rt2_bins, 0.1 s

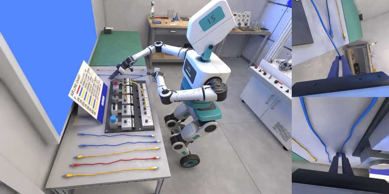R 729 -354 17, 71 -5 -70, 7 100 0, 13. L 323 -376 30, 3 -87 -49, -8 -49 87, 11. Base. Camera 587 862 816, -13 -75 -65, -99 12 6

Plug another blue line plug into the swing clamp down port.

0 126 129 136 130 129 126 239 129 130 135 129 127 127 255 128 128 128
